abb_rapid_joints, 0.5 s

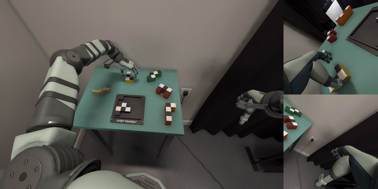R joints 152 39 46 127 57 0 -10, 466 -191 1080, 0 0 -100, 100 0 0, 81, tips 13 -10 103, 18 89 104, 3 90 105, -11 90 102. L joints 103 37 35 47 9 -61 -104, 610 331 912, 0 0 -100, -35 94 0, 66, tips 13 0 104, 20 -79 105, 5 -78 105, -8 -34 56. Torso joints 737. Base. Head 24 53. Camera 123 31 1463, 55 25 -80, 40 -91 0
T_ROB_R: MoveAbsJ [152.4,38.7,45.8,126.8,56.6,-0.3,-9.5], vmax, fine, tool0;
T_ROB_R: g_MoveTo 80.6;
T_ROB_R: Set_thumb [12.5,-10.3,103.3];
T_ROB_R: Set_index [17.8,89.0,104.3];
T_ROB_R: Set_middle [3.3,89.6,105.3];
T_ROB_R: Set_ring [-10.6,89.9,102.2];
T_ROB_L: MoveAbsJ [102.5,36.6,34.9,46.8,9.4,-60.8,-104.3], vmax, fine, tool0;
T_ROB_L: g_MoveTo 66.0;
T_ROB_L: Set_thumb [12.6,0.0,104.3];
T_ROB_L: Set_index [20.2,-78.6,105.1];
T_ROB_L: Set_middle [4.8,-78.5,105.3];
T_ROB_L: Set_ring [-8.4,-33.8,56.0];
Set_torso [737.3];
Set_base [0.0,0.0,0.0];
Set_head [23.9,52.6];

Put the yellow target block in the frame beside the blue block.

T_ROB_R: MoveAbsJ [152.4,38.7,45.8,126.7,56.6,-0.3,-9.5], vmax, fine, tool0;
T_ROB_L: MoveAbsJ [99.2,36.0,35.7,44.1,8.1,-61.5,-104.2], vmax, fine, tool0;
T_ROB_L: g_MoveTo 65.9;
T_ROB_L: Set_thumb [12.9,0.4,104.2];
T_ROB_L: Set_index [20.3,-78.8,105.0];
T_ROB_L: Set_middle [5.1,-78.5,105.0];
T_ROB_L: Set_ring [-8.4,-33.9,56.0];
